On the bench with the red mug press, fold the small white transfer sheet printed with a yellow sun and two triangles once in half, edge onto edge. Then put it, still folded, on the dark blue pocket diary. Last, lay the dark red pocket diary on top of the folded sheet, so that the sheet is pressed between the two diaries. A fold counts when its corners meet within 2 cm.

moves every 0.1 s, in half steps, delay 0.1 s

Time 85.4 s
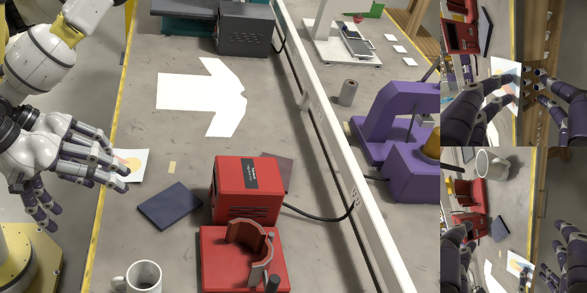C540 R444713439564577505424564493202t529383735i529617735m471617735r471383735e316650343 L440741502581559503441581499066t529578735i529486735m471487735r471577735e445608540

L487500499500498500500
L491500501
L496502501
L497502500
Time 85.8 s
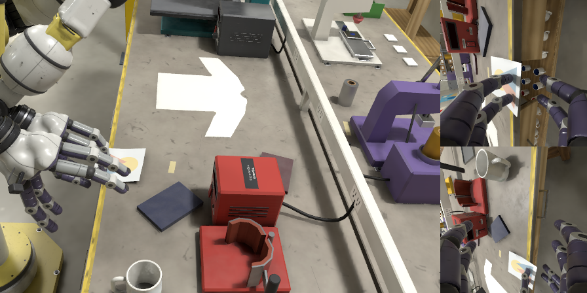C540 R444713439564577505424564493202t529383735i529617735m471617735r471383735e316650343 L438741502581559503441581498066t529578735i529486735m471487735r471577735e444609538

hold
hold
hold
L500494500
L500490500
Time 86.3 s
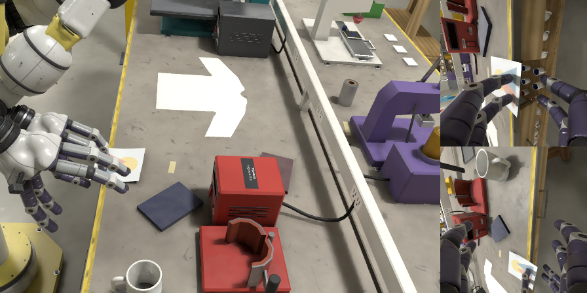C540 R444713439564577505424564493202t529383735i529617735m471617735r471383735e316650343 L438741502581559503441581498066t529578735i529486735m471487735r471577735e444609538

L494488502499504498500
L489488505500510497500e487484495
L491492504500508497500
hold
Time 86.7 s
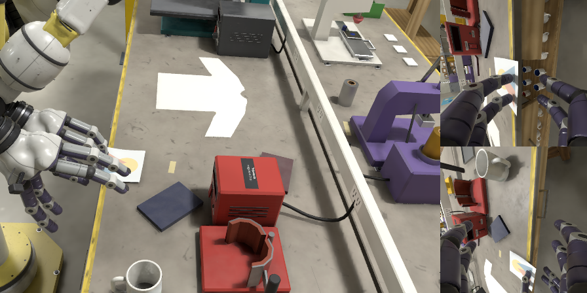C540 R444713438564577505424564493202t529383735i529617735m471617735r471383735e316650343 L436738502581558500442581501066t529578735i529487735m471487735r471577735e443607538

hold
hold
hold
Lt500497500r500498500
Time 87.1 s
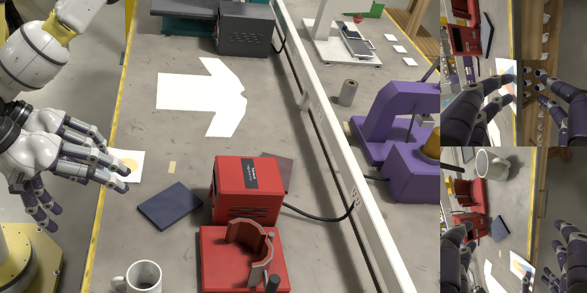C540 R444713439564577505424564493202t529383735i529617735m471617735r471383735e316650343 L436738502582558500442582501066t529578735i529487735m471487735r471577735e442606537

Lt500477500r500486500
Lt500486503r500493502
Lt500488503r500494503
Lt500489503r500495503
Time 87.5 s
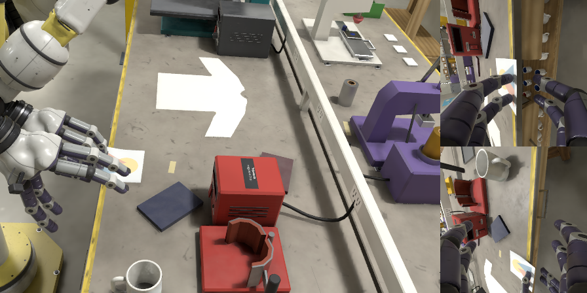C540 R444713439564577505424564493202t529383735i529617735m471617735r471383735e316650343 L436738502582558500442582501049t529561737i529487735m471487735r471569736e442606537

Lt500485501r500492502
Lt500484500r500490501
Lt500483500r500490501
Lt500484499r500489500
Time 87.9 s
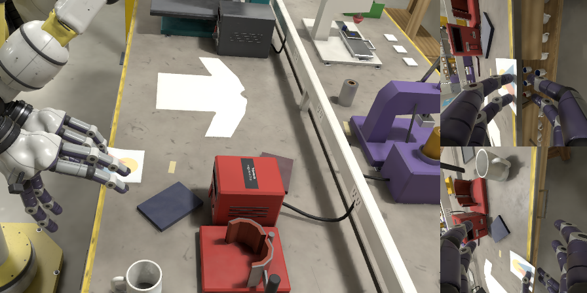C540 R444713439564577505424564493202t529383735i529617735m471617735r471383735e316650343 L436738502582558500442582501029t529541739i529487735m471487735r471559738e442606537

Lt500484498r500489500
Lt500483497r500489500
Lt500484497r500490500
Lt500488498r500490500
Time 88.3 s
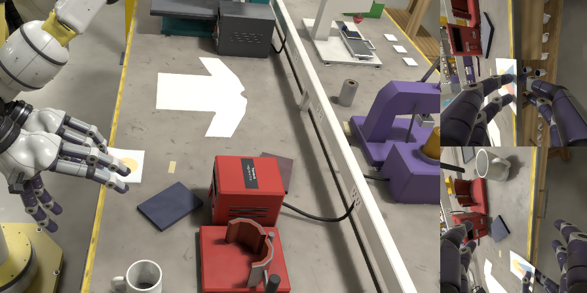C540 R444713439564577505424564493202t529383735i529617735m471617735r471383735e316650343 L436738502582558500442582501009t529521736i529487735m471487735r471547739e442606537

Lr500490500
Lr500490499
Lr500490499
Lr500490499
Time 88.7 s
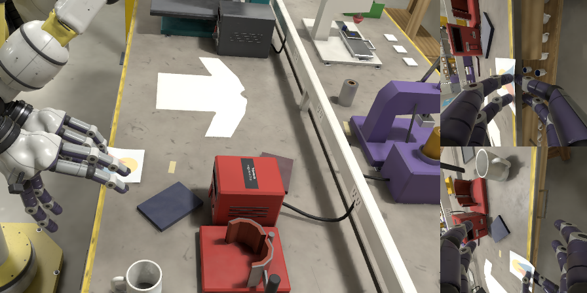C540 R444713439564577505424564493202t529383735i529617735m471617735r471383735e316650343 L436738502582558500442582501001t529513735i529487735m471487735r471535738e442606537

Lr500490499
Lr500490499
Lr500490498
Lr500490498
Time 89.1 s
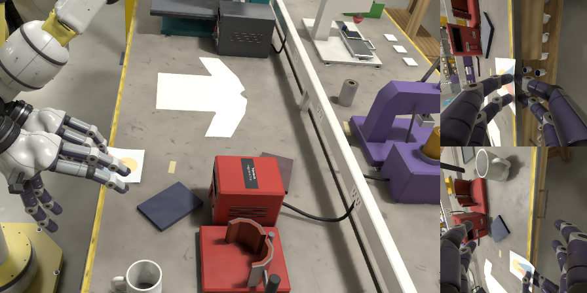C540 R444713439564577505424564493202t529383735i529617735m471617735r471383735e316650343 L436738502582558500442582501001t529513735i529487735m471487735r471522737e442606537

Lr500492498
Lt500495500i500505500m500505500r500492499
Lr500494499
Lt500494500i500506500m500505500r500494500
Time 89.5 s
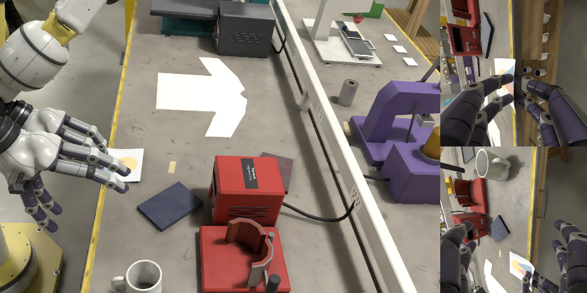C540 R444713439564577505424564493202t529383735i529617735m471617735r471383735e316650343 L436738502582558500442582501000t529511736i529487736m471488735r471513736e442606537

Lt500498499i500503499m500507499r500493499
Lm500503499r500492499
Lt500487495i500517493m500516493r500484493
Lt500478490i500530486m500529485r500472485
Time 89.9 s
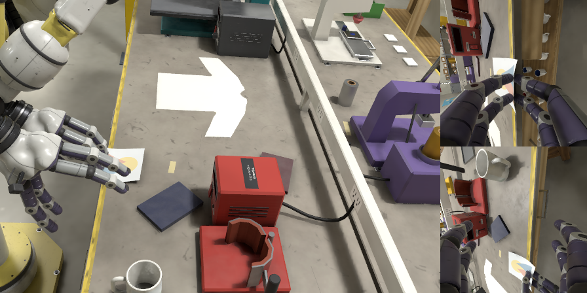C540 R444713439564577505424564493202t529383735i529617735m471617735r471383735e316650343 L436738502582558500442582501000t529511736i529487736m471488736r471511737e442606537

Lt500472486i500539479m500539478r500463478
Lm500538479r500463479
hold
hold
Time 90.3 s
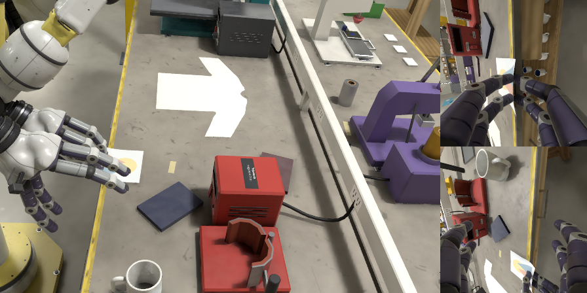C540 R444713439564577505424564493202t529383735i529617735m471617735r471383735e316650343 L436738502582558500442582501000t529508735i529489735m471489735r471511735e442606537

L503494500501500504500
L507486500501500512500
L513478501501500522500
L514470500498500528500t501475487i500537480r500464480
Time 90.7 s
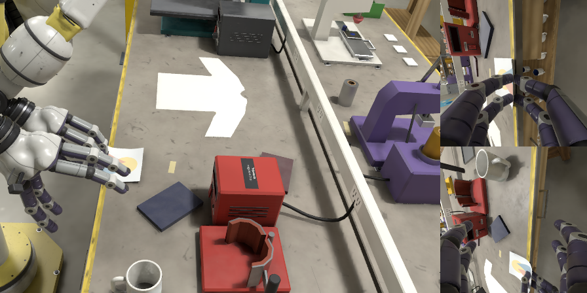C540 R444713438564577505424564493202t529383735i529617735m471617735r471383735e316650342 L437736502577564500436577501000t529508735i529489735m471489735r471510735e447603547

L518468502499500530500
L519466499500502532500
L520470501500500532500i500537480
L522470499497500531500
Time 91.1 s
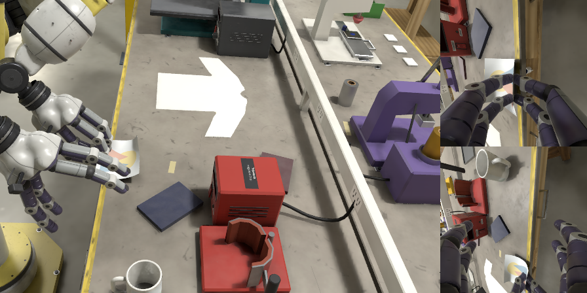C540 R444713439564577505424564493202t529383735i529617735m471617735r471383735e316650342 L440730502560580501420560501000t529507734i529489735m471490735r471510735e457600575

L522472499497500531500
L522474499499500530500
L523478498499500530500e523522592
L522482499499500530500
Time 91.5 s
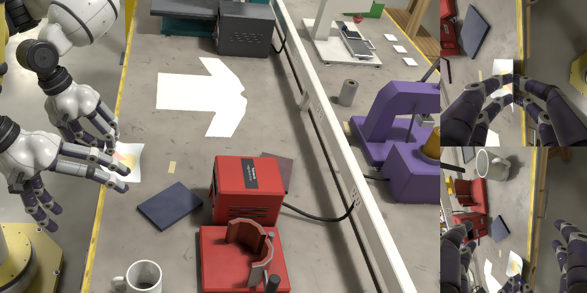C540 R444713439564577505424564493202t529383735i529617735m471617735r471383735e316650342 L443726502543590500410543501000t529506734i529489735m471490735r471509734e462603592

L522486499499500530500
L520486498499500530500
L517490500499500523500
L513492501500498517500
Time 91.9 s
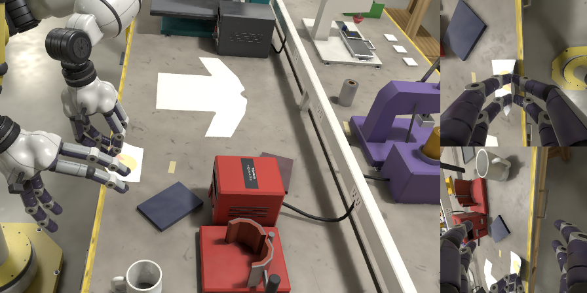C540 R444713439564577505424564493202t529383735i529617735m471617735r471383735e316650342 L447723502523597500403523501000t529506734i529488736m471490735r471509734e466610608

L506496501500498510500
hold
hold
hold
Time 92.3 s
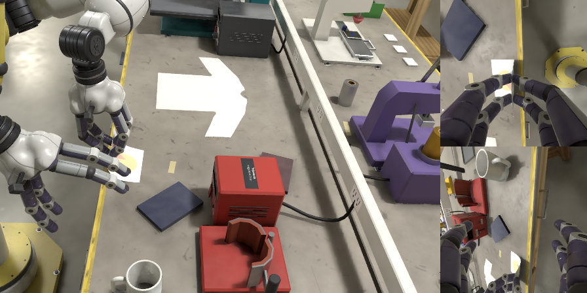C540 R444713439564577505424564493202t529383735i529617735m471617735r471383735e316650343 L448722502516599500401516501000t529505733i529488736m471490735r471508734e467613612

hold
hold
hold
hold
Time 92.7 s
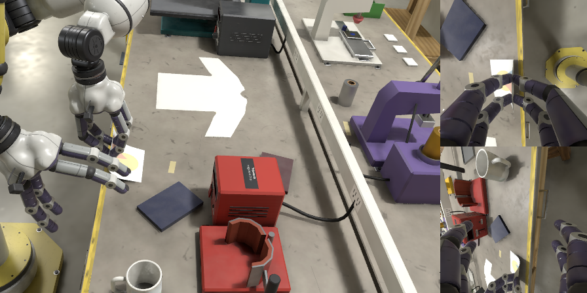C540 R444713439564577505424564493202t529383735i529617735m471617735r471383735e316650343 L448722502517599500401517501000t529505733i529488736m471490735r471508734e467613612

hold
hold
hold
hold
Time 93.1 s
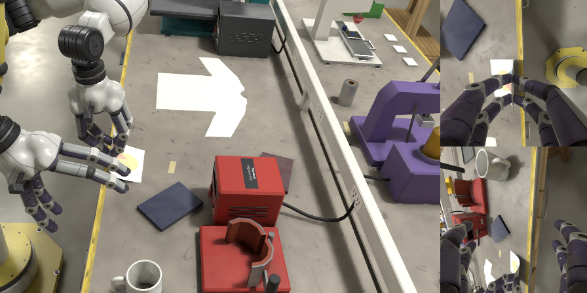C540 R444713439564577505424564493202t529383735i529617735m471617735r471383735e316650343 L448722502517599500401517500000t529506733i529488736m471490735r471508734e467613612

hold
hold
hold
hold
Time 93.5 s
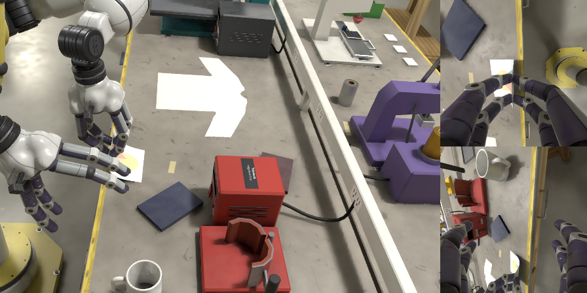C540 R444713439564577505424564493202t529383735i529617735m471617735r471383735e316650343 L448722502517599500401517500000t529506733i529488736m471490735r471508734e467613612

L503500500497500507500
L507498503495498513500
L513498505493494522500
L515500507492492527500
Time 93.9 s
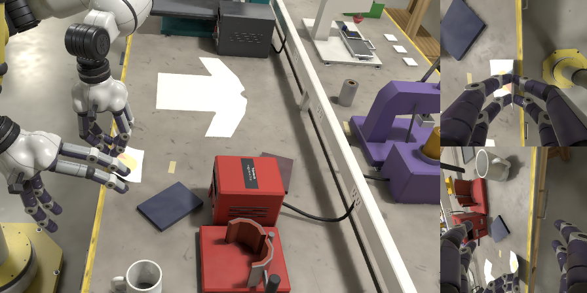C540 R444713439564577505424564493202t529383735i529617735m471617735r471383735e316650342 L448722503511599498401511499000t529505733i529488736m471490735r471508734e468615615

L516500506490492531500e510546556
L516500506490494531500
L516500506493494532500
L515502504495496531500
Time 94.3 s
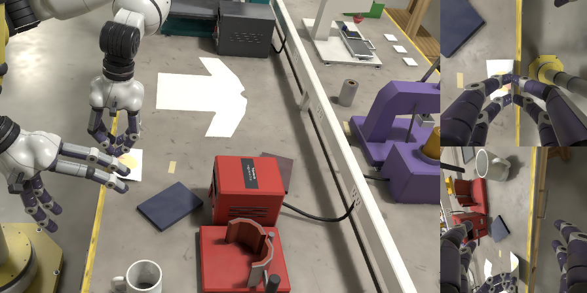C540 R444713439564577505424564493202t529383735i529617735m471617735r471383735e316650342 L450722504490599492401489494000t529505733i529488736m471490735r471508734e470624626

L516504501496498532500
L516502501497500534500
L517504500499500533500
L517506500499500533500e512538499
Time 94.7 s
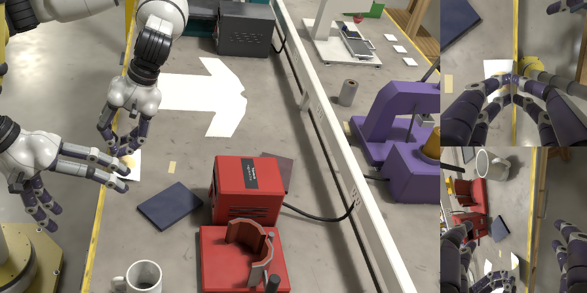C540 R444713439564577505424564493202t529383735i529617735m471617735r471383735e316650343 L452722504467594489406466494000t529504733i529487737m471489735r471508733e473634631

L516506501499500533500
L516506501499500533500
L517510500497500531500i500540478
L519512499497498531500
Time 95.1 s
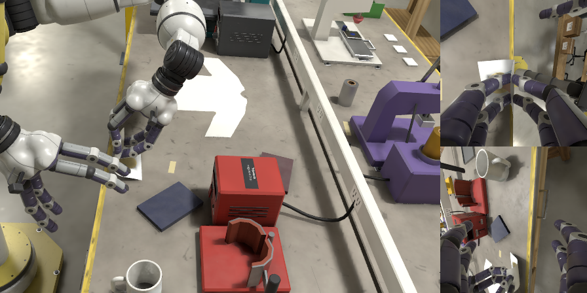C540 R444713439564577505424564493202t529383735i529617735m471617735r471383735e316650343 L455722504446583487416445495000t529504733i529487737m471489736r471508733e475643630

L521512502499498533500
L524514503499500530500
L523514501501500522500
L520516501500500514500r500468483
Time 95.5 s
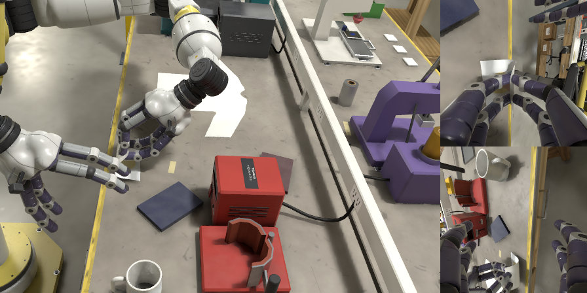C540 R444713439564577505424564493202t529383735i529617735m471617735r471383735e316650343 L459724504430570485430428495000t529504732i529487737m471489736r471507733e478652627

L517514500500500507500
L518514502e502504489
L518514502500500497500
L516512501501500492500
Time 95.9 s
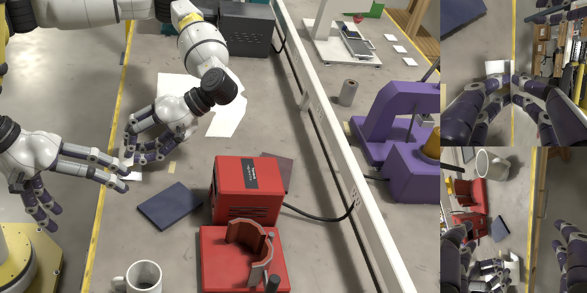C540 R444713439564577505424564493202t529383735i529617735m471617735r471383735e316650343 L463727505426566485434425495000t529504732i529487737m471489736r471507733e478656625

L513508501500500490500
L508506501500500493500
hold
L503502500500500497500
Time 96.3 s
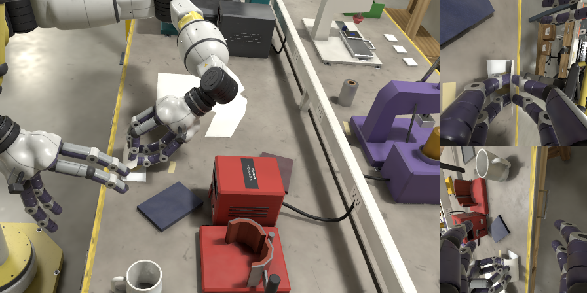C540 R444713439564577505424564493202t529383735i529617735m471617735r471383735e316650343 L465729505430570486430429495000t529504733i529487737m471489736r471507733e478655625

hold
hold
hold
hold
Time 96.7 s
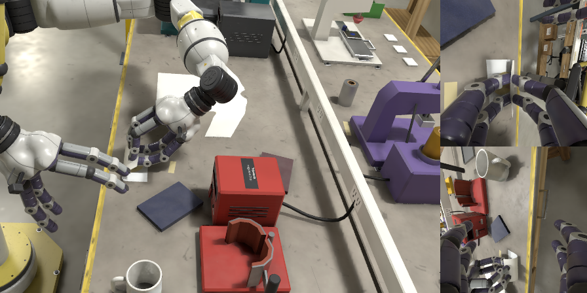C540 R444713438564577505424564493202t529383735i529617735m471617735r471383735e316650343 L466729505431571486429429495000t529504733i529487737m471489736r471507733e478655625

hold
hold
L516504501499502496500
L528508502500502490500
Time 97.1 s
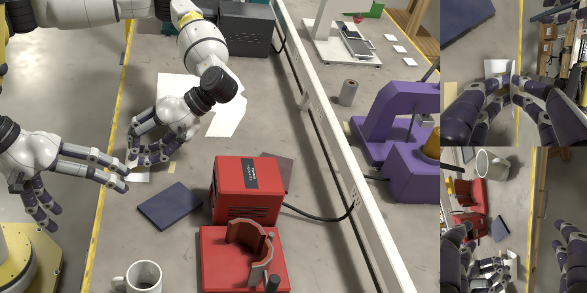C540 R444713439564577505424564493202t529383735i529617735m471617735r471383735e316650343 L466729505431571486429430495000t528504733i529487737m471489736r471507733e478655625

L524510500501500487500
L512512499501500484500
L503510500500500486500
L500508500499500488500
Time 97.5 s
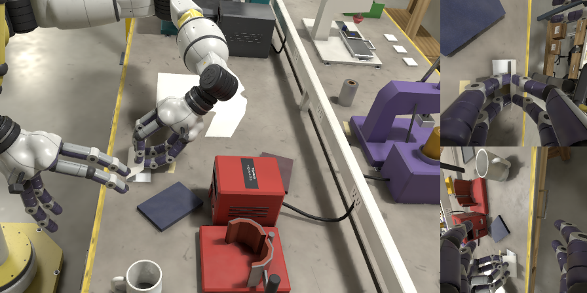C540 R444713439564577505424564493202t529383735i529617735m471617735r471383735e316650343 L470731505437577487423436495000t528504733i529487737m471489736r471507733e478653624

hold
L500502500500500497500
hold
hold
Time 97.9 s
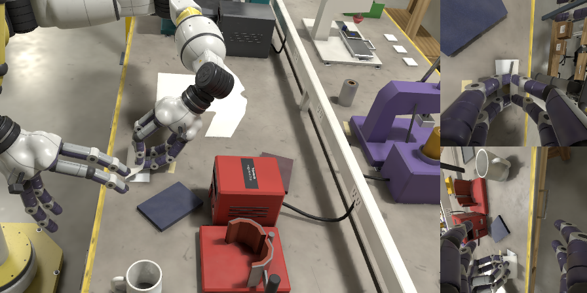C540 R444713439564577505424564493202t529383735i529617735m471617735r471383735e316650343 L471732505440579487421439494000t528505733i529487737m471489736r471507733e478652626

hold
hold
hold
hold
